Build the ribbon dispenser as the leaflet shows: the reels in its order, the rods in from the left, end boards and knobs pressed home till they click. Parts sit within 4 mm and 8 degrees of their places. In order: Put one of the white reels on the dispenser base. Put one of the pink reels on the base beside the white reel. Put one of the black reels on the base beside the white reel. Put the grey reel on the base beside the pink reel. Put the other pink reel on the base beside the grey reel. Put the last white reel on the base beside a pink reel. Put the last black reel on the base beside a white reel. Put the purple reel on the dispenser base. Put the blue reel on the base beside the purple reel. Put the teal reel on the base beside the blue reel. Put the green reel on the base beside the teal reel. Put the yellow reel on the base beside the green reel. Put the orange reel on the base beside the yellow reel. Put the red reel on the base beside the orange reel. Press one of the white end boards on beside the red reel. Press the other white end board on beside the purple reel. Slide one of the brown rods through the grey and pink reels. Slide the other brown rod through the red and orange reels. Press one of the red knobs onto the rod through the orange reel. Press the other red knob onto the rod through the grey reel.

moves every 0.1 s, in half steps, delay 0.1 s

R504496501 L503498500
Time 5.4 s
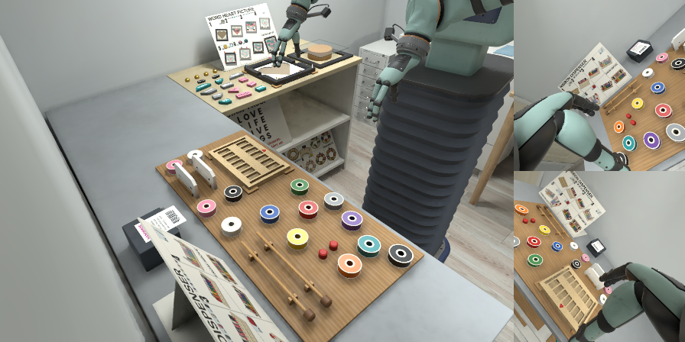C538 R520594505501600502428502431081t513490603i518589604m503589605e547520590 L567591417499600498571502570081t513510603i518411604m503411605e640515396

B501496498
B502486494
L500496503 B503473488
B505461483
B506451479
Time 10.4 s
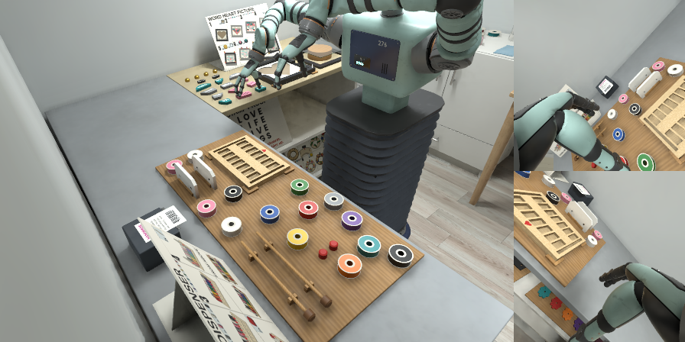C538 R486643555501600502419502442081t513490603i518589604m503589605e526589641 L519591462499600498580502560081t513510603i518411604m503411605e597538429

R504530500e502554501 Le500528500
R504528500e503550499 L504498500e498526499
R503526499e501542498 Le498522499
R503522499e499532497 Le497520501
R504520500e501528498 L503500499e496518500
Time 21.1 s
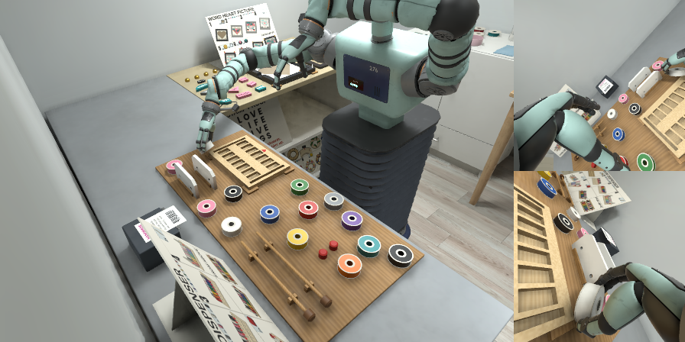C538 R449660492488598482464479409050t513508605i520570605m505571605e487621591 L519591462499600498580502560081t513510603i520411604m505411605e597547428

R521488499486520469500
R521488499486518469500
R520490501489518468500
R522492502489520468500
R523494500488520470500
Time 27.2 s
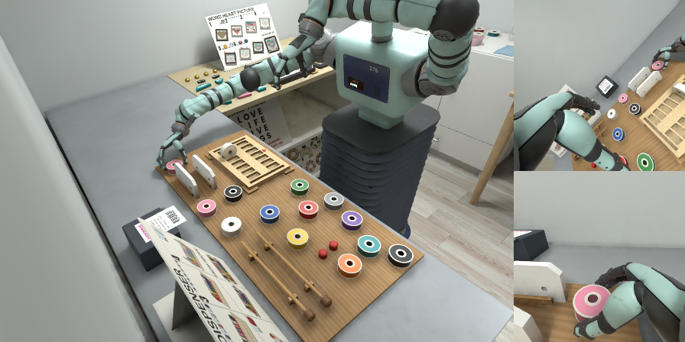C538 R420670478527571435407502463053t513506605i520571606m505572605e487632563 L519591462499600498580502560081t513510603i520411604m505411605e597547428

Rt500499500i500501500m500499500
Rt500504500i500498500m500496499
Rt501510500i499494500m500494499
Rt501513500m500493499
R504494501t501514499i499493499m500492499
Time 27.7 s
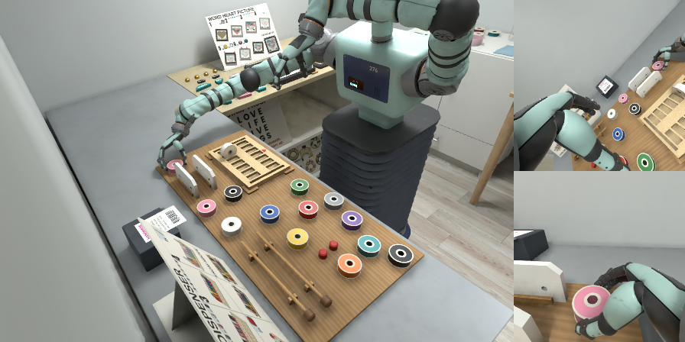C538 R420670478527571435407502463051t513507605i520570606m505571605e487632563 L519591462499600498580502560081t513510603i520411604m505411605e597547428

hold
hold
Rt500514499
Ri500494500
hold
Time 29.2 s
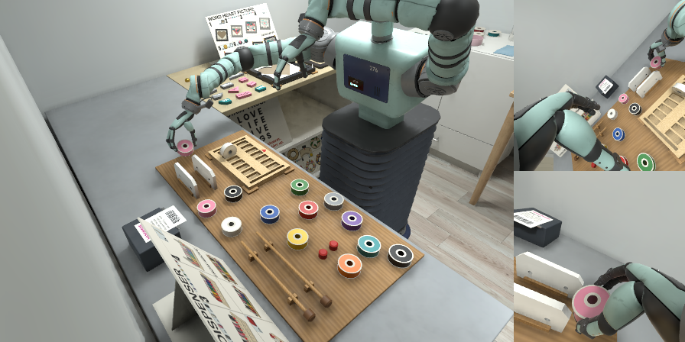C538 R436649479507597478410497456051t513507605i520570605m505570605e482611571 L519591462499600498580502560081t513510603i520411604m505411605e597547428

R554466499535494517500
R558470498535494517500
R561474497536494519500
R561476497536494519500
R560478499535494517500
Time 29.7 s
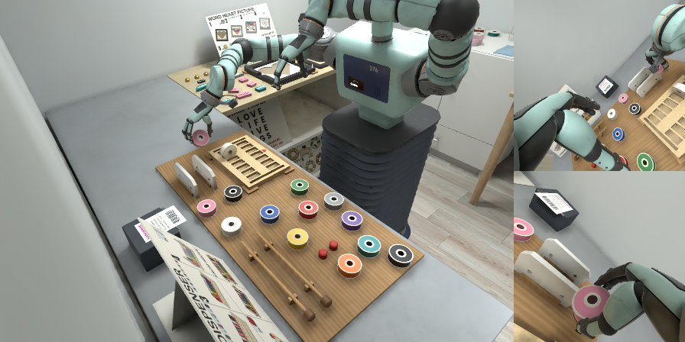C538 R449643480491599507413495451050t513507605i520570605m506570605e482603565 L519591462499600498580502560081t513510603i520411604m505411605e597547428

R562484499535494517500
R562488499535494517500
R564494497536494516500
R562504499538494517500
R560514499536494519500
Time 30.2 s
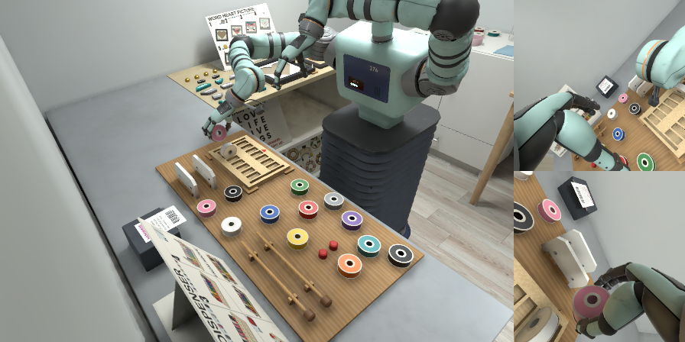C538 R464642481473589536416497446050t513507605i520570605m506570605e483597554 L519591462499600498580502560081t513510603i520411604m505411605e597547429

R551526497535494517500
R538540497532496515500
R524550499523498510500
R512554502512498504500
R504550501
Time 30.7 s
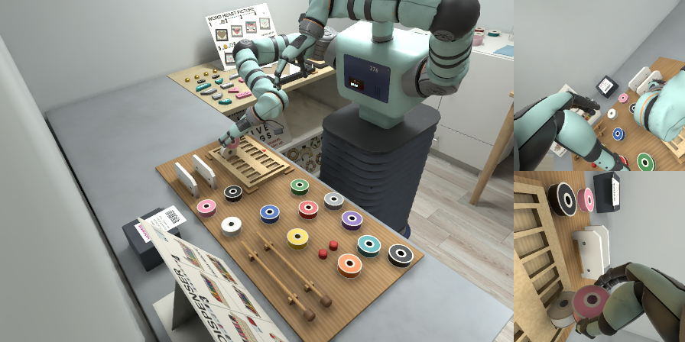C538 R472655481462574555418501442050t513507605i520570605m505570605e486600542 L519591461499600498580502560081t513510603i520411604m505411605e597547428

R503540502
R503528502
hold
hold
hold
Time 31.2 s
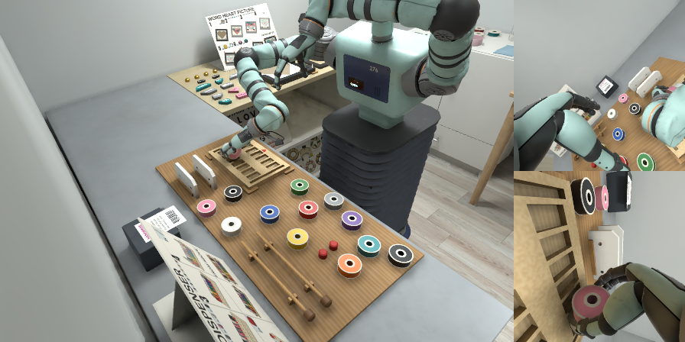C538 R472660481462575555418501442050t513507605i520570605m505570605e487605541 L519591462499600498580502560081t513510603i520411604m505411605e597547428

R500502500502500501500
R497508500503500502500
R496508502503500502500
R498504503503500502500
R502506501506500505500
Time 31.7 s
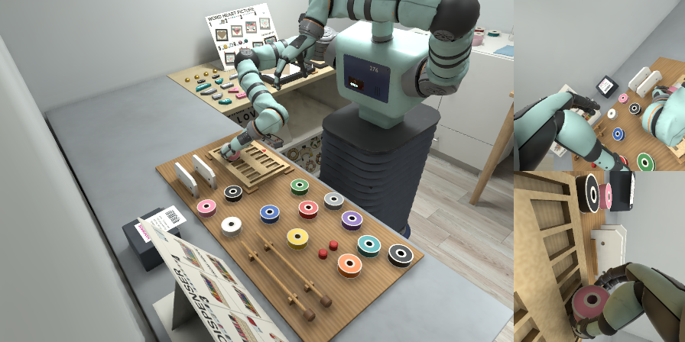C538 R471663482460572557418501442050t513507605i520570605m505570605e487606540 L519591461499600498580502560081t513510603i520411604m505411605e597547428

R505508497511500509500t501510500i499495500m500495500
R507506495509500507500t500504500i500498500m500498500
R505502497506500505500t500499500i500501500m500501500
R503500500t500499500i500501500m500501500
Rt500498500i500502500m500502500
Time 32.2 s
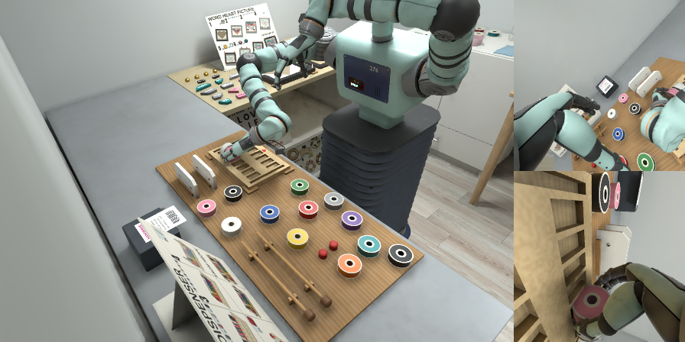C538 R471664481457566561418501442053t513505605i520571605m506571605e489608536 L519591461499600498580502560081t513510603i520411604m505411605e597547428

Rt500498500i500503500m500503500
Rt500496500i500504500m500504500
Rt500498500i500504500m500504500
hold
hold
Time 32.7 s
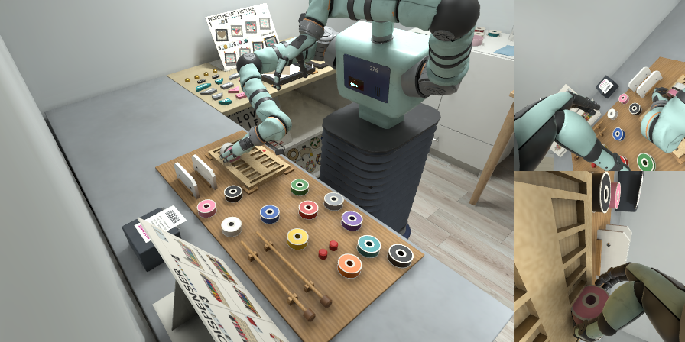C538 R471664481457566561418501442061t513502605i520576605m506576605e489608536 L519591461499600498580502560081t513510603i520411604m505411605e597547428

R500498503
hold
hold
hold
R508476496
R509452495
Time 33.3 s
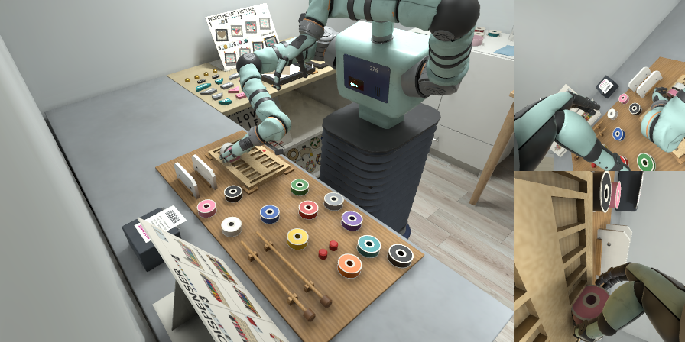C538 R471663480457567561418501442061t513502605i520576605m506576605e489607536 L519591462499600498580502560081t513510603i520411604m505411605e597547428

R502438517494500498500
R492434545489500494500t500499500i500501500m500501500
R481440572483502486500
R474448584475502480500t500498500i500502500m500502500
R471454592470500476500
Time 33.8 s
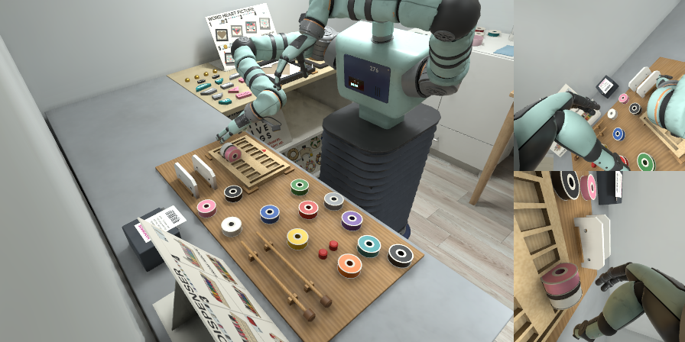C538 R468647495466580549418500442064t513501605i520577605m506577605e483596556 L519591462499600498580502560081t513510603i520411604m505411605e597547428

R471458594470500476500t500498500i500502500m500503500
R471460594470502476500m500502500
R471464594469502475500
R471466597469500475500
R471466597469500478500
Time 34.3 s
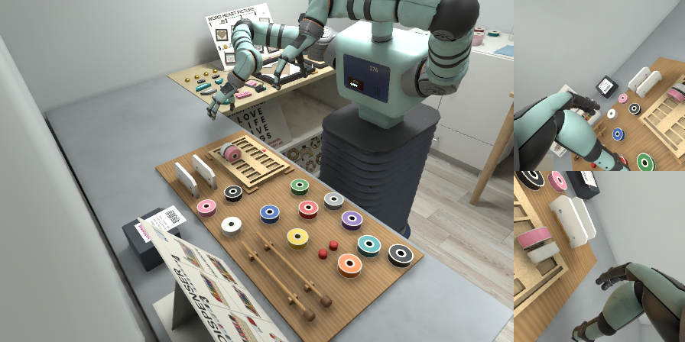C538 R460638520486596523419502442067t513499605i520579605m506579605e488591597 L519591462499600498580502560081t513510603i520411604m505411605e597547428

R472466590469500478500
R475468583472500478500
R479474568478500483500i500501500
R483482550485502490500
R490488528
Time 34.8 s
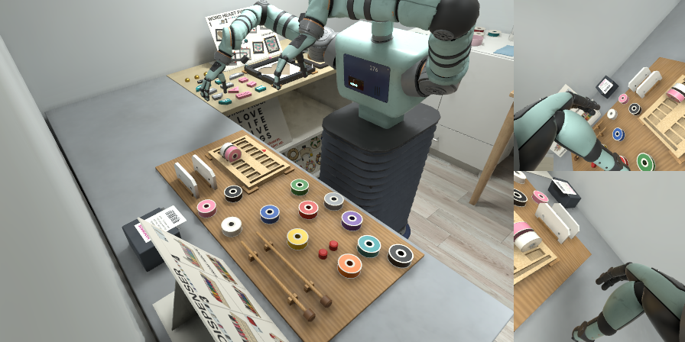C538 R455632537500600502419501442068t513499605i520579605m506579605e505582619 L519591462499600498580502560081t513510603i520411604m505411605e597547428

R500494510498500499500
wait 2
R503496500
hold
R504496498
hold
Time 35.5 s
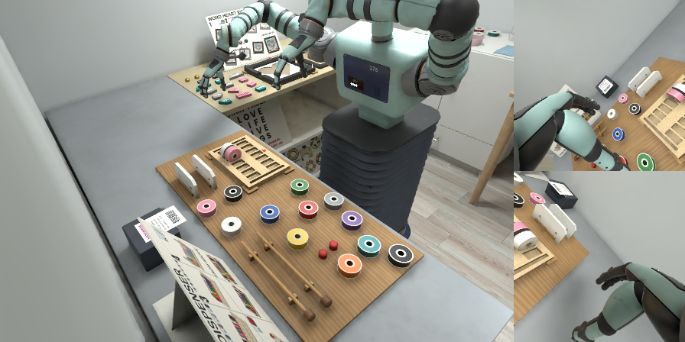C538 R454632538501600502419502442068t513499605i520580605m506579605e506582620 L519591462499600498580502560081t513510603i520411604m505411605e597547428

hold
hold
L500500497500502500500
L483512492494508501500
L457534481484518500500e465526495
R501496498 L428560468474532500500e448544495
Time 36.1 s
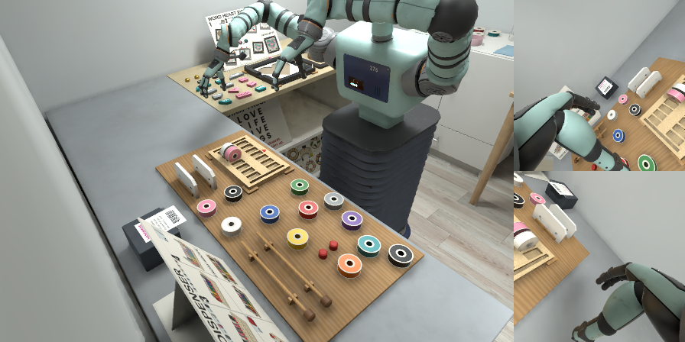C538 R455632538501600502419501442068t513499605i520580605m506579605e506582619 L514595459499600493584505554081t513510603i520411604m506411605e593550428

L406586461466546498500e435564492
L395610455456556498500e426586490
L397628459447564499500e429600490
L408638471443568498500
L427634483443568495500
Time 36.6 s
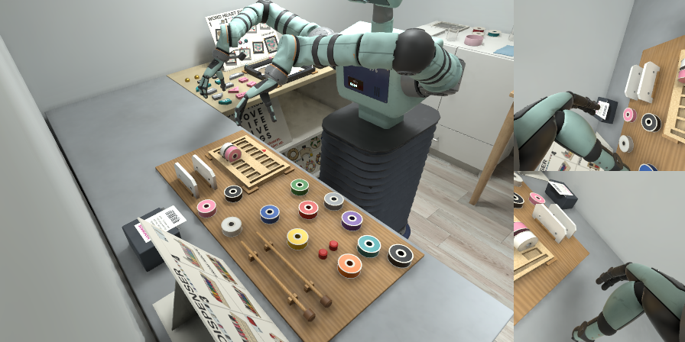C538 R454632538501600502419502442068t513499605i520580605m506579605e506582619 L489622448491591459599512507081t513511603i520411604m506411605e575573427

L445620495447562496500
L463594501457550499500e472582503
L481562505472534500500e484560500
L495528503486518499500e492534501
L502506501e497514500
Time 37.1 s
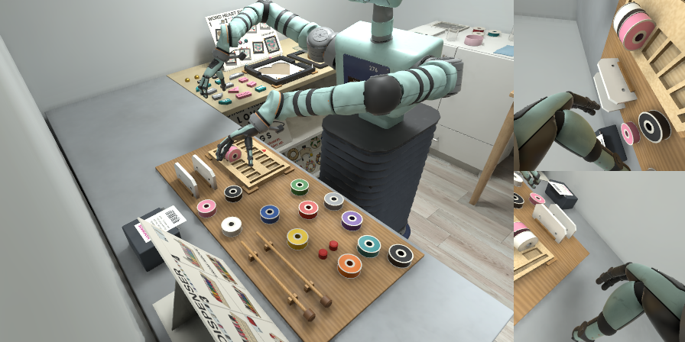C538 R454632538501600502419502442068t513499605i520580605m506579605e506582619 L476647447471571436592502460081t513511603i520411604m506411605e568590427

Le499504502
hold
hold
hold
L503496500
L504494501
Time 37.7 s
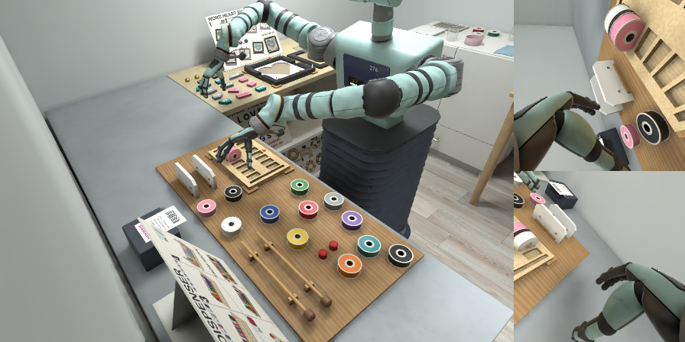C538 R454632538501600502419502442068t513499605i520580605m506579605e506582619 L476647447470570436591501459081t513511603i520411604m506411605e568590427

hold
L504494498
hold
hold
L501520496t500497501i500506501m500503500
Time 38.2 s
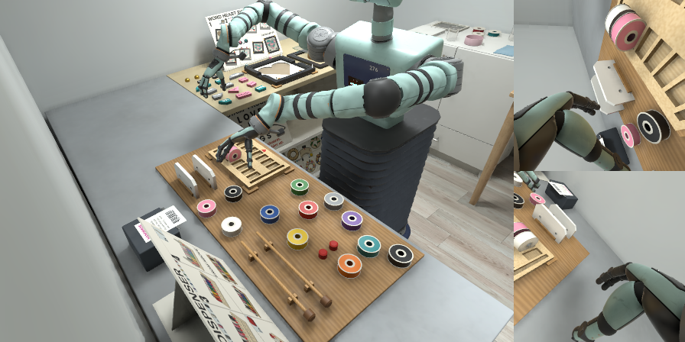C538 R454632538501600502419502442068t513499605i520580605m506579605e506582619 L476647447470570436591501459081t513511603i520411604m506411605e568590427

L497544490t500495501i500508501m500505500
L494554485500500503500m500505500
L494556485t500495501i500504500m500505500
L497554488t500495500m500505500
L497550488t500497500m500501500
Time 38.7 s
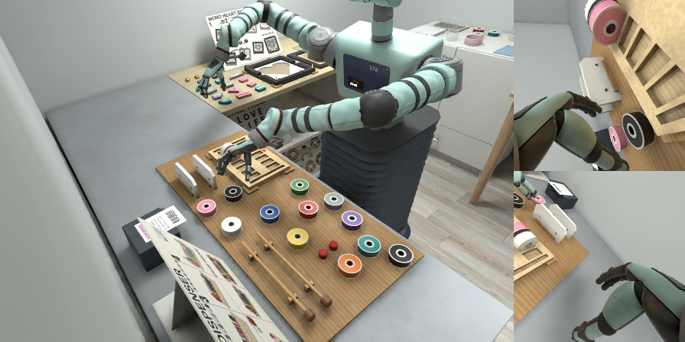C538 R454632538501600502419502442068t513499605i520580605m506579605e506582619 L474660443470570436591502459074t513505605i520420605m505417605e567601428

L497540490t500493501i500503500m500502500
L501530493t500497500m500505500e494520508
L502520494i500501500m500502500
L501512496t500494500i500503500m500504500
L501506498t500498500i500505500m500504500
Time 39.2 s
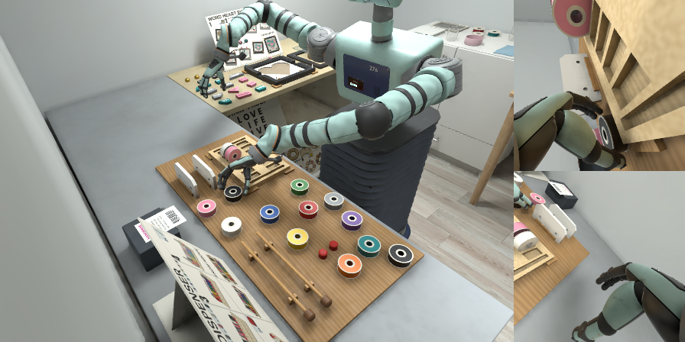C538 R454632538501600502419502442068t513499605i520580605m506579605e506582619 L473670441469570436591502459065t513499605i520422605m505421605e566606429

L503502500t500493500i500510500m500509500
Lt500492500i500505500m500510500
Lt500497500i500505500m500505500
Lt500502500i501500500
Lt500497500i500503500m500502500
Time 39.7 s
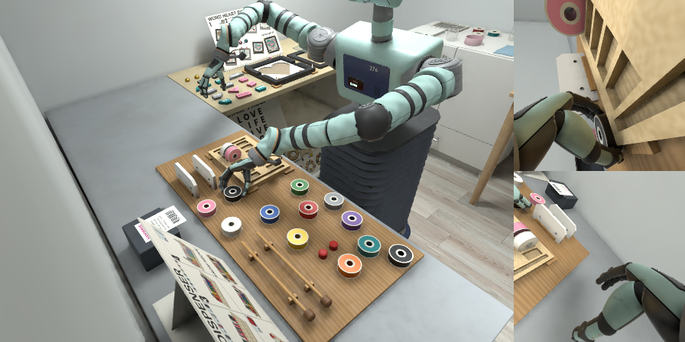C538 R454632538501600502419502442068t513499605i520580605m506579605e506582619 L473671441469570436591502459053t513495605i520429605m505429605e566607429

L503494500t500490500i500505500m500504500
L501482508504498501500t500485499i499507500m500505499
L498468519509496502500m500505499
L497464526519490502500t501486499i499507500m500507499
L496466530529484502500i499508499
L494468533535482505500
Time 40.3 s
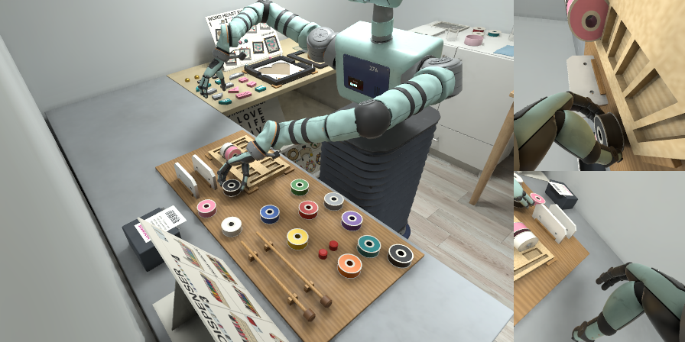C538 R454632538501600502419502442068t513499605i520580605m506579605e506582619 L472665446472577442593507465050t513493605i520430606m505430605e565604430

L494472533535482505500
L495474532535482505500
L495474532535482505500
L495476532533482503500e491498511
L495478532532482505500e493498512
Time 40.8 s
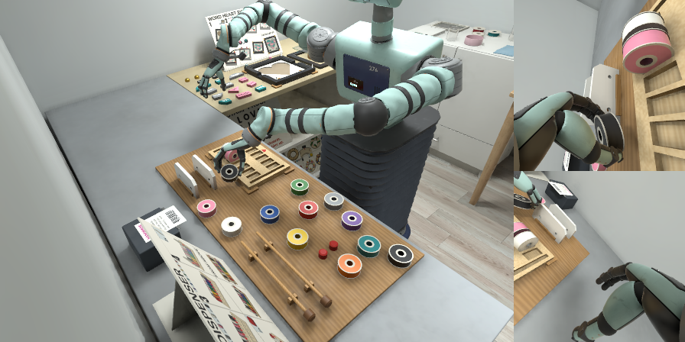C538 R454632538501600502419502442068t513499605i520580605m506579605e506582619 L470659457478592468597519488050t513493605i520431605m505430605e564604431

L495478535533482506500e494504511
L497478536535482505500e495506509
L498480534535482505500
L495480535535482505500
L494482536535484505500
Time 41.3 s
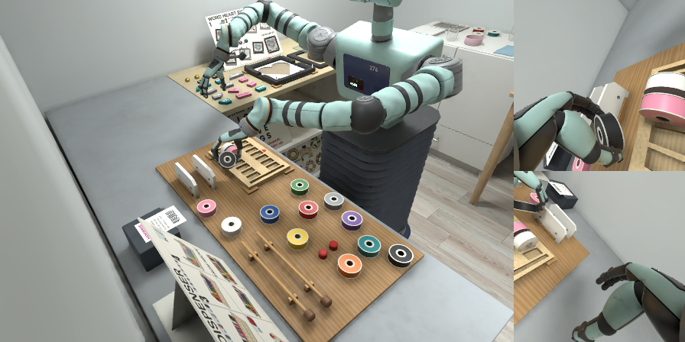C538 R454632538501600502419502442068t513499605i520580605m506579605e506582619 L468654468477597495596523513050t513493605i520431605m505430605e563605433

L496482537535484505500
L497484536535482505500
L497484536532482505500
L497486536532482505500
L497486536535482505500
